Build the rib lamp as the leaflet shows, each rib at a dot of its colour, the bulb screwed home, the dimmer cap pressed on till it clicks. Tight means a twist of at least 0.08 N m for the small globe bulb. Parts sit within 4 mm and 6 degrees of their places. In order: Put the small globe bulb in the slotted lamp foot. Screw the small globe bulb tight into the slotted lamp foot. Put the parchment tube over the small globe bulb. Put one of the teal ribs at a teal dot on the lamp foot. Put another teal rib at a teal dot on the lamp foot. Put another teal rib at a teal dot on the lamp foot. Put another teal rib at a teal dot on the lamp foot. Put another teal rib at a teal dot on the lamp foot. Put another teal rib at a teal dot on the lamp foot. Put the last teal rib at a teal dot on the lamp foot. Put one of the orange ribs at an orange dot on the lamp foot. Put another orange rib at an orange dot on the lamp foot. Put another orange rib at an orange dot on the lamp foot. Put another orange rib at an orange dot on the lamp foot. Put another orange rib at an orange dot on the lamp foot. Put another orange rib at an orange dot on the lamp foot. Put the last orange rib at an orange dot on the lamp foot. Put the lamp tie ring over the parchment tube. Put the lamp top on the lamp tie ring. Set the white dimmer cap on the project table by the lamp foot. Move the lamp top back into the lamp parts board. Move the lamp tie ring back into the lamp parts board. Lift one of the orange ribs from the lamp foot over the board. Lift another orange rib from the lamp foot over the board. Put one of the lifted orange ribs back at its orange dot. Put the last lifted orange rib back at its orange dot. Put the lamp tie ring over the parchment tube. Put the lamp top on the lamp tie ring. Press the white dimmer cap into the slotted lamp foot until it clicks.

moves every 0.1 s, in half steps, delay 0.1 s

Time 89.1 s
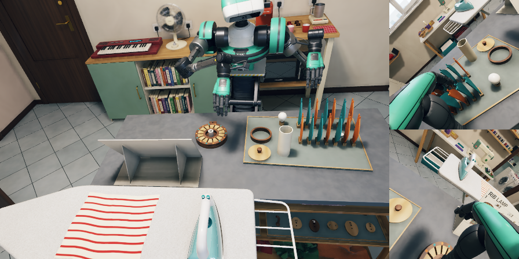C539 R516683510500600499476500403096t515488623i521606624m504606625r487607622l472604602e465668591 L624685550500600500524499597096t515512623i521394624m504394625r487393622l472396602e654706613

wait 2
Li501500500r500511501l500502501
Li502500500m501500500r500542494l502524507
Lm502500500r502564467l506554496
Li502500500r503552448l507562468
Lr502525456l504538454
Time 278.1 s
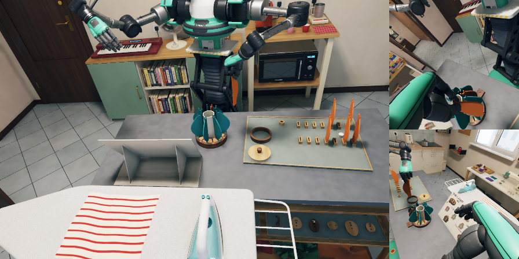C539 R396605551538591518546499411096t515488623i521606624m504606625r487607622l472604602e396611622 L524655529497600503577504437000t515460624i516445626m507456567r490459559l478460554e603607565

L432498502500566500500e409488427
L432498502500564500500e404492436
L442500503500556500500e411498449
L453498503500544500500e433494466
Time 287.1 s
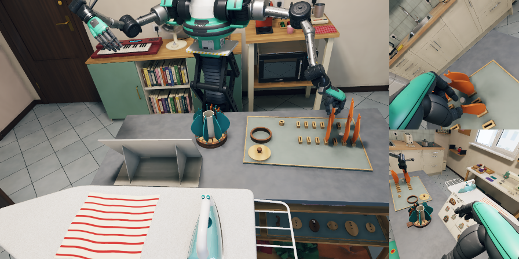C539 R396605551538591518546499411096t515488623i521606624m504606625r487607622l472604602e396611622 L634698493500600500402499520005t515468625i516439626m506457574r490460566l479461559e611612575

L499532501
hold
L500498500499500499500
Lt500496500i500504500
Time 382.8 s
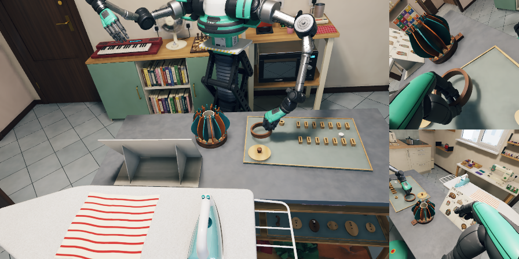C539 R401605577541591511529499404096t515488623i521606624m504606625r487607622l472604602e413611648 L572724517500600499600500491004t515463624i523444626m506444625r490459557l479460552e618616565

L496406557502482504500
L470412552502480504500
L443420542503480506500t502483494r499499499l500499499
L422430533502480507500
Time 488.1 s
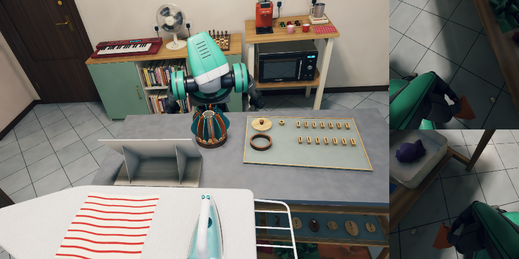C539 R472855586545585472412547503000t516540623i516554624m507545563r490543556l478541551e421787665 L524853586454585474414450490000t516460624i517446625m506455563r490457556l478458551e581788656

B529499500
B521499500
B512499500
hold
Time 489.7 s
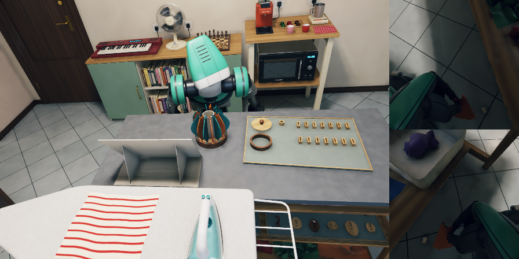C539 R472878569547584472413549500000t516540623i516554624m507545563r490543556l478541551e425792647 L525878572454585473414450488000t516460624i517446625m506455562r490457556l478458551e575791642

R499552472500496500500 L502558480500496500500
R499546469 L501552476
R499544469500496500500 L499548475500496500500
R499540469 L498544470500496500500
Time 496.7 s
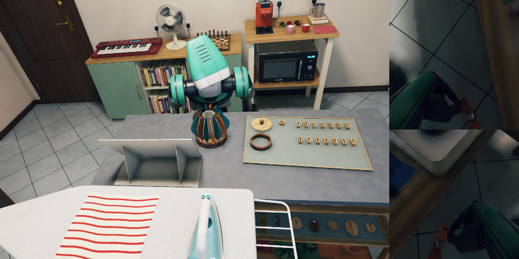C539 R477895559562575476422563495000t515540624i516554624m507545563r490543556l478541551e429795634 L520896565444576469424437483000t515461625i516447625m506455562r490457556l478458551e566795634

R496448527499506499500e474490545 L498446517500506500500
R499448527499506499500t502509497e474488539 L496446516500506500500
R501446525500506500500 L496446516499506501500
R499444521500504500500 L498446514499506501500
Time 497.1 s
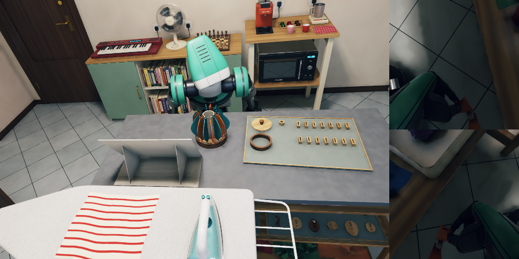C539 R476885564561575474422563497000t515540624i516554624m507545563r490543556l478541551e425793641 L519886568443577471424437485000t515461625i516447625m506455562r490457556l478458551e571793638

R501444520500504500500 L499446516i501509497e527488518
R502446518 L500444511500502500500
R503446517500502497500 L499444513500502500500
R502444516500502497500 L500444511500504500500
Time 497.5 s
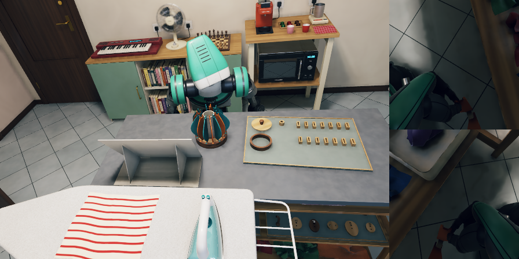C539 R476873569560575472422562500000t516540624i516554624m507545563r490543556l478541551e421790649 L519873571442576472423437488000t515461624i516446625m506455562r490457556l478458551e577790643

R502444516500504500500e485488522 L502444513
R502444516 L500444511
R502446516500502500500 L499446513501502501500e520490508
R503448514 L500448511e520490505
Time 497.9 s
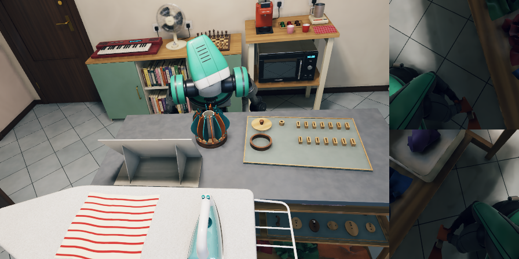C539 R476861572560575471422563501000t516540624i516554624m507545563r490543556l478541551e419788654 L519862574441576474423437489000t515461624i516446625m506455562r490457556l478458551e581788646

R502454513500502500500 L499454510500504500500
R500472508 L500472506
R500488503
L500498500
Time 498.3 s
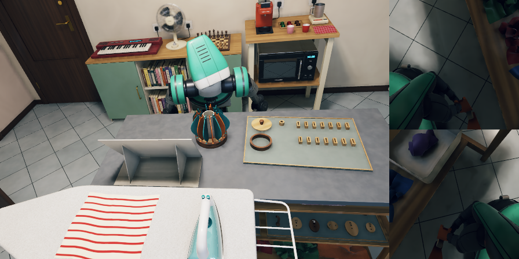C539 R476853575559575470422563502000t516540624i516554624m507545563r490543556l478541551e418786656 L519854575441576475423437491000t515461624i516446625m506455562r490457556l478458551e583787647

hold
hold
R500500500
B493500500
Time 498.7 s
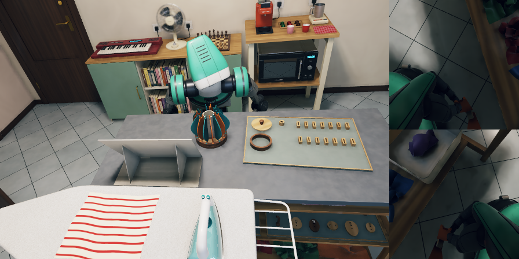C539 R476853574559575470422563502000t516540624i516554624m507545563r490543556l478541551e418786656 L519854575441576475423437491000t515461624i516446625m506455562r490457556l478458551e583787647

B480500500
R500498503499500499500 B464500500
B451500500
B444500500
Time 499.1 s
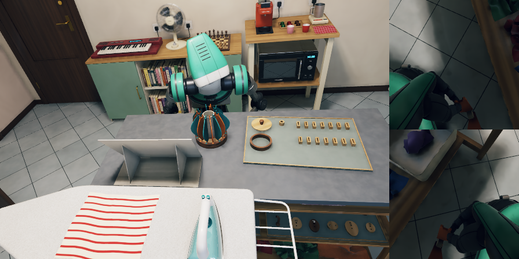C539 R476853587560575470422563502000t516540624i516554624m507545563r490543556l478541551e417786669 L518854588441576475423437491000t515461624i516446625m506455562r490457556l478458551e583787660

B444500500
Rt503510497i501493498 B450500500
B462500501
B478500501
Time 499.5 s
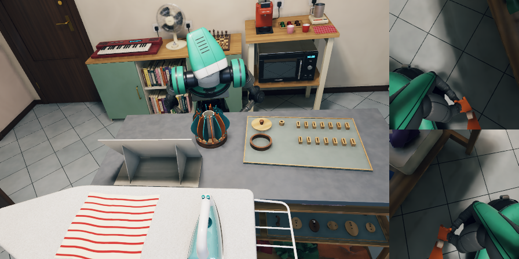C539 R475853608560574470422563502000t516540624i516555625m507545563r490543556l478541551e417786689 L518854609441576474423437491000t515461624i516446625m506455562r490457556l478458551e582787680

hold
R500502497
hold
hold
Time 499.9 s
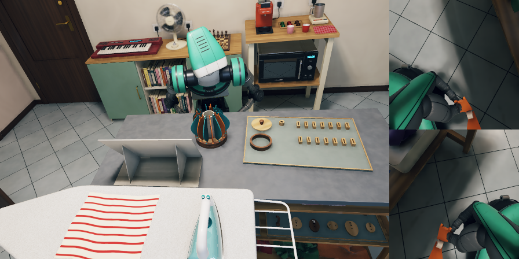C539 R475854609560574470422563502000t516540624i516555625m507545563r490543556l478541551e417786691 L518854610441576475423437491000t515461624i516446625m506455562r490457556l478458551e582787682

hold
hold
hold
R500498500 L500498500
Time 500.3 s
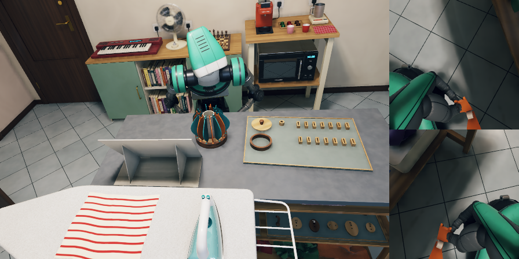C539 R476853610560574470422563502000t516540624i516555625m507545563r490543556l478541551e417786691 L518854610441576475423437491000t515461624i516446625m506455562r490457556l478458551e582787682

R500492500 L500492500e492496509
R500484497e500486500 L500484497e481488517
R500476497e500478500 L500476497497500500500e477480522
R499472499497500500500e501470501 L500472497e477472522
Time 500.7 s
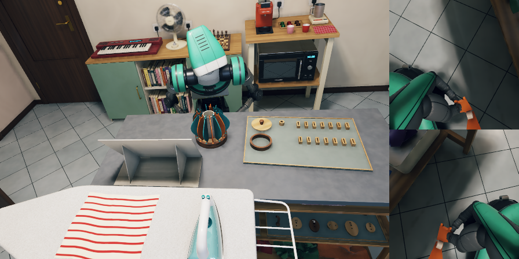C539 R476850609560574470422563502000t516540624i516555625m507545563r490543556l478541551e417784691 L518851610441576474423437491000t515461624i516446625m506455562r490457556l478458551e579785685

R500466500e501462501 L500466497e476464519
R500458500t501509496e503454500 L499458499e475456518
R500452500e504450501 L500452500e474452519
R499448501e503450503 L500446500e475450520
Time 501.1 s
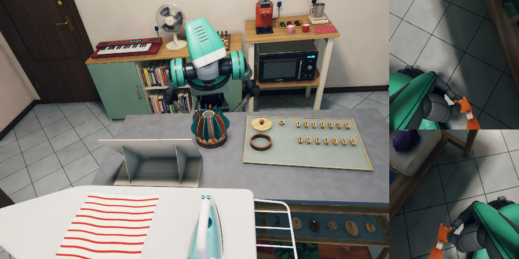C539 R476842609560574469422563501000t516540623i516555625m507545563r490543556l478541551e418775691 L518843609440576474423437492000t515461624i516446625m506455562r490457556l478458551e574777689

R500442500e503450503 L501442499499500499500e476450519
R500450500e503450503 L500448500e481450515
R500454500e504450501 L500454500e482450510
R499458499e503450500 L500458500e483450509
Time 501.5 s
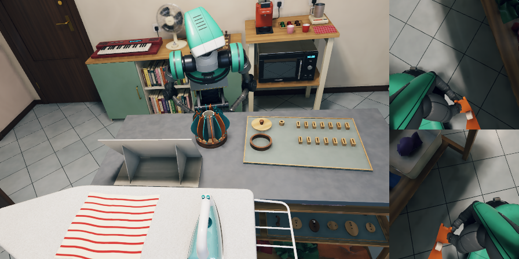C539 R476832609560574469422563501000t516540623i516555625m507545563r490543556l478541551e418767692 L518833609441576474423437492000t515461624i516446625m506455562r490457556l478458551e571769691

R500454500e504450501 L500454500e482450510
R500454500e504450501 L500452500e483450509
R500452500e503450503 L500452500e485450507
R500458500e503450500 L500458500e485452507
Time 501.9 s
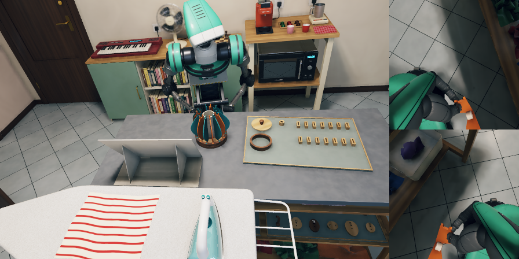C539 R475822608560574469422563501000t516540623i516555625m507545563r490543556l478541551e419754692 L518822609441576474423437492000t515461624i516446625m506455562r490457556l478458551e567756693

R500456500e501452501 L499458501e485452507
R500458500e503452503 L500458500e487452507
R500458500e503452503 L500456500e489452506
R500456503e503452503 L500456500e489452506
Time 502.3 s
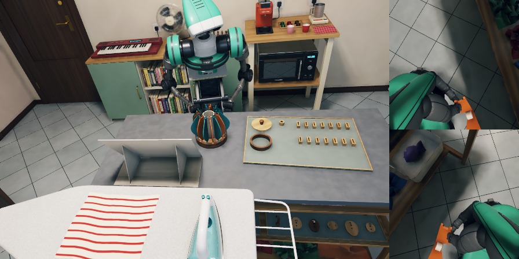C539 R476814608560574469422563501000t516540623i516555625m507545563r490543556l478541551e419747692 L518815609441576474423437492000t515461624i516446625m506455562r490457556l478458551e564749695

R499456501e501452501 L500456500e487452507
R499458501e503452503 L500458500e486454506
R500456500e503454503 L500456500e487454507
R500456503e503454503 L501456501e489454506
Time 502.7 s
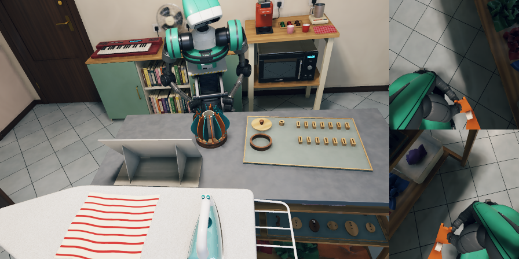C539 R475804608560574469422563501000t516540623i516555625m507545563r490543556l478541551e420735693 L518805609441576474423437492000t515461624i516446625m506455562r490457556l478458551e561737696

R500456503e501454501 L501456501e489454506
R499458501e501454501 L500458500e489454503
R500460500e503454500 L500458500e489454503
R500456500e504454501 L499456501e487454505
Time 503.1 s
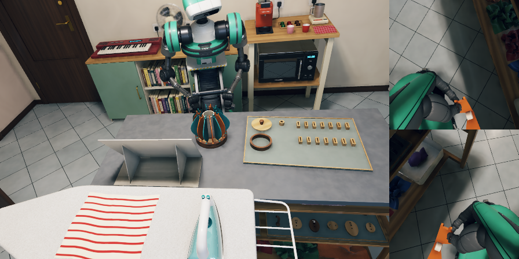C539 R475796609560574469422563501000t516540623i516555625m507545563r490543556l478541551e420728693 L518797609441576474423437492000t515461624i516446625m506455562r490457556l478458551e560729697

R500456500e504454501 L499456501e487454505
R499456501e501454501 L499456501e487454505
R501458501e503454500 L501456501e490454504
R500456500e503454500 L501456501e490454504
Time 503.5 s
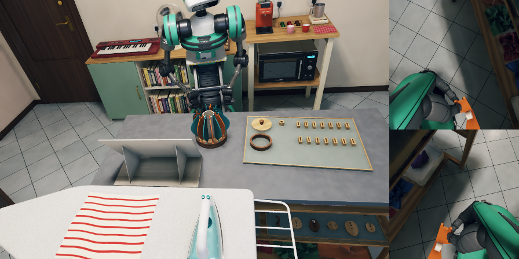C539 R475786609560574469422563501000t516540623i516555625m507545563r490543556l478541551e421716693 L518787610441576474423437492000t515461624i516446625m506455562r490457556l478458551e557718698

R500456500e503454500 L500456500e489454503
R499454501e503454500 L500454500e487454502
R500456503e503454500 L500456500501500499500e489454503
R499458501e503454500 L501458501e489454503
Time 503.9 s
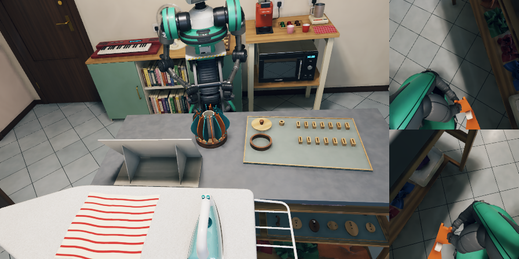C539 R475777609560574469422563501000t516540623i516555625m507545563r490543556l478541551e422706694 L518778610441576474423437491000t515461624i516446625m506455562r490457556l478458551e554708699

R500456500501500501500e504454498 L500456500e489454503
R500456500e503454500 L500456500e487454505
R500456500e503454500 L499458501e487454505
R499458501e501454501 L500458503e487454505
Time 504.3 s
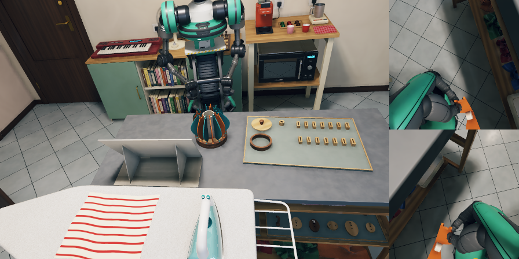C539 R475768609559575470422563501000t516540623i516555625m507545563r490543556l478541551e422697694 L518769610441576474423437491000t515461624i516446625m506455562r490457556l478458551e552699700

R501454501501500499500e501454501 L501454501e487454505
R501456501e501454501 L500456500e487454505
R500458500e501454501 L500458500e486454503
R499462501e503454500 L500462500e484454502
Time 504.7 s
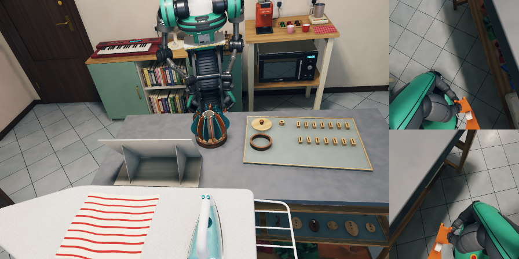C539 R476760609560574470422563502000t516540623i516555625m507545563r490543556l478541551e423690694 L518761610441576474423437491000t515461624i516446625m506455562r490457556l478458551e550692700

R499468501e504454498 L500466500e484454502
R500476500e503464497 L500474500e484462502
R500482500e501476499 L501482501e484476502
R501488501e500490500 L501490501e485490505
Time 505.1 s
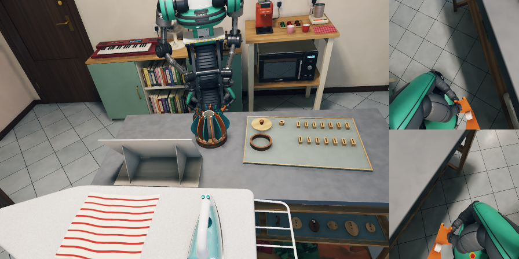C539 R475754609560574470422563502000t516540623i516555625m507545563r490543556l478541551e423680693 L518755610441576475423437491000t515461624i516446625m506455562r490457556l478458551e546681701

Le486496503
hold
hold
R500496500t501508498i501491497 L500494500
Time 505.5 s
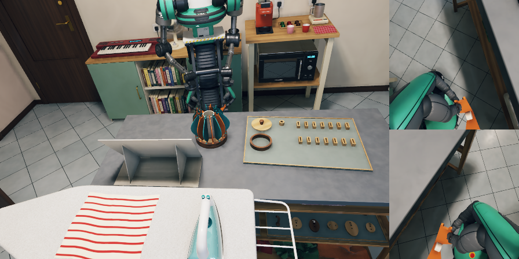C539 R476754610560574470422563502000t516540623i516555625m507545563r490543556l478541551e423679694 L518755610441576475423437491000t515461624i516446625m506455562r490457556l478458551e544681701

R500480500 L500478500t502487495e514502500
R500460500 L500460500e531502499
R500442500t502510497 L500444500501500501500e545502496
R500434500 L499436501e552500492
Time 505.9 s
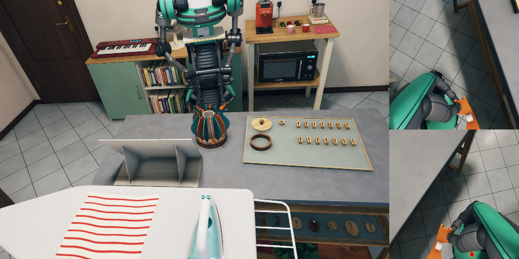C539 R475747610560574470422563502000t516540624i516554625m507545563r490543556l478541551e422679694 L518748610441576474423437491000t515460624i516446625m506455562r490457556l478458551e550681701

R503432500 L500432503e556498487
R503432500 L499430501e556496482
R500432500 L499430501e556494476
R500430500 L499430501e542494479
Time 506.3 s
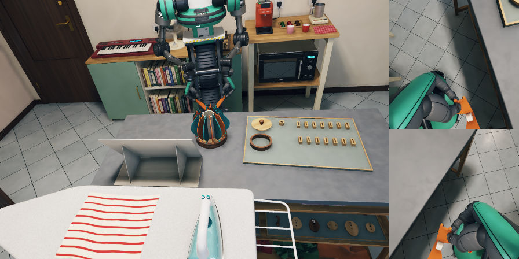C539 R475733610560574470422563502000t516540624i516555625m507545563r490543556l478541551e419678695 L518734610441576474423437491000t515460624i516446625m506455562r490457556l478458551e561681698

R500430500 L500430500e521496484
R503430500 L500430500e505498489
R501432499 L500432500e501500487
R501430499 L500432500
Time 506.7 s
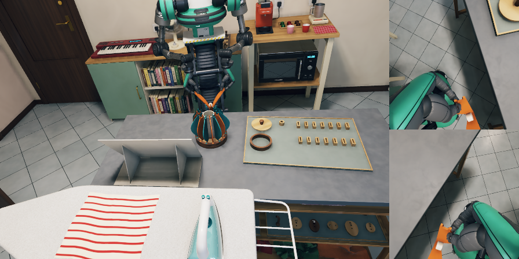C539 R476719610560574470422563502000t516540624i516555625m507545563r490543556l478541551e419678694 L518719610441576474423437491000t515460624i516446625m506455562r490457556l478458551e564680696

R500430500 L500432500
R503430500 L500430500
R503432500 L500430500
R501434499 L500432500e496496472
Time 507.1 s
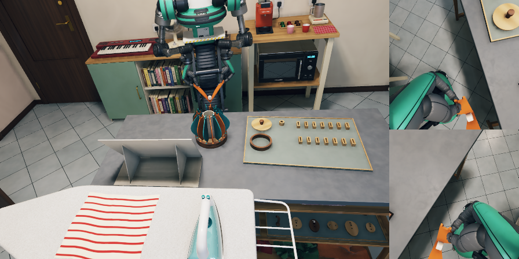C539 R476704610560574470422563502000t516540624i516555625m507545563r490543556l478541551e420678690 L518705611441576474423437491000t515460624i516446625m506455562r490457556l478458551e563680692

R500440500 L500440500e509494467
R500450500 L500452500e519490466
R501472501 L500472500e514494477
R501488499
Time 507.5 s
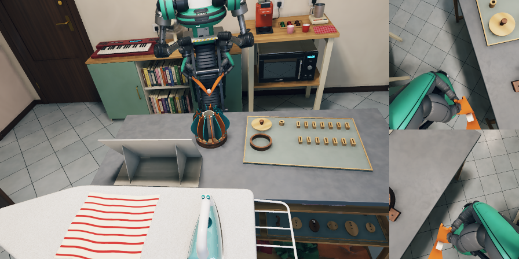C539 R476695610560574470422563502000t516540624i516555625m507545563r490543556l478541551e421678687 L518695610441576474423437491000t515460624i516446625m506455562r490457556l478458551e565679686

R500498500
hold
hold
hold
B503503501
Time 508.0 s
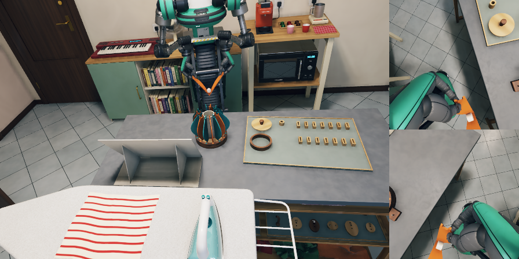C539 R476694610560574470422563502000t516540624i516555625m507545563r490543556l478541551e421678687 L518695610441576474423437491000t515460624i516446625m506455562r490457556l478458551e565679686

B509510502
B518520503
L508502494 B526529504
B532536506
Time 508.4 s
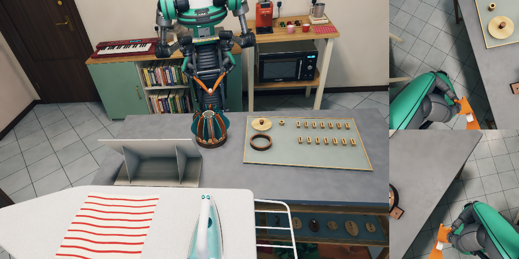C539 R481694606560574470423564501000t516540624i516555625m507545563r490543556l478541551e429678680 L523695607441576474423437491000t515460624i516446625m506455562r490457556l478458551e572679681

B537542508
B541546508
B543549508
B543548508
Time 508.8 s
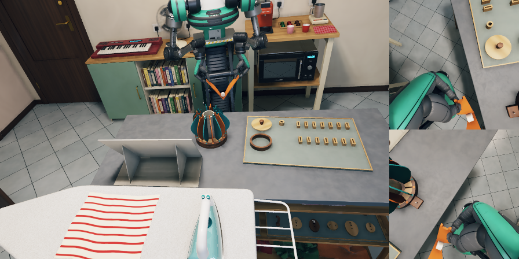C539 R499694592561574472422563500000t516540624i516555625m507545563r490543556l478541551e443678667 L542695593441576473423437489000t515460624i516446625m506455562r490457556l478458551e586679670

B541546508
B538542507
B532537506
B525528505
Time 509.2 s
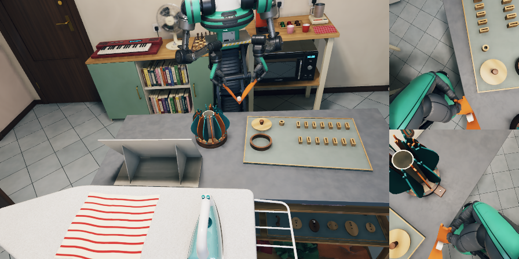C539 R523695574561575473422563498000t516540624i516555625m507545563r490543556l478541551e467678646 L566696576442576472424437487000t515460624i516446625m506455562r490457556l478458551e610679653

B517519504
B509509502
hold
hold
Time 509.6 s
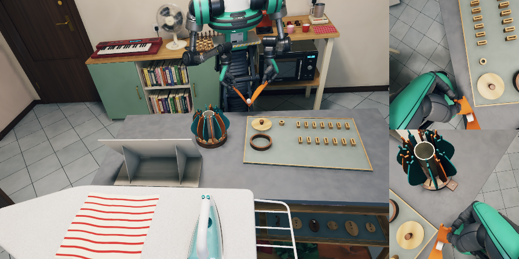C539 R531695568561575474422563498000t516540624i516555625m507545563r490543556l478541551e472678642 L574696571442576471424436486000t515460624i516446625m506455562r490457556l478458551e616679650

hold
hold
hold
Rt501510496
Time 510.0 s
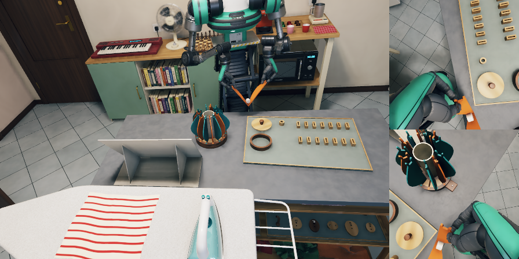C539 R530694569561574474422563497000t516540624i516555625m507545563r490543556l478541551e472678642 L573695571442576471424437486000t515460624i516446625m506455562r490457556l478458551e616679650

hold
hold
R510498487 L511498486
R522500471500502500500 L523500467500502500500
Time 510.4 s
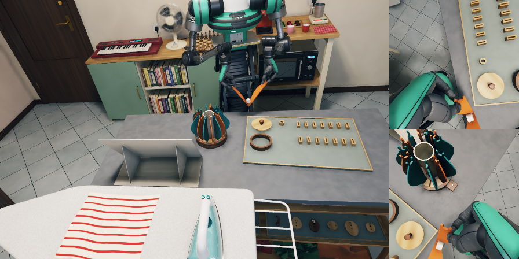C539 R530695569561574474422563497000t516540624i516555625m507545563r490543556l478541551e472678642 L573695571442576471424437486000t515460624i516446625m506455562r490457556l478458551e616679650

R533500460500504500500 L533500454500504500500
R536500457500504500500 L536502451500504500500t503489496i502510496
R534498455500504500500e523490450 L537500450500504500500
R533498457500504500500e510484443 L536500451
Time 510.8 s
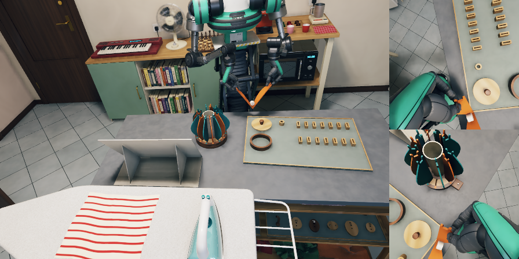C539 R536695562561574473422563499000t516540624i516555625m507545563r490543556l478541551e478678635 L579695563441576472424437488000t515460624i516446625m506455562r490457556l478458551e617677645

R531500455500504500500e507480440 L534498450499504499500
R534500455500504500500e508480445 L534500450
R534498455499504499500e510476446 L537500450500504500500
R534498455499504499500e513476449 L537500450
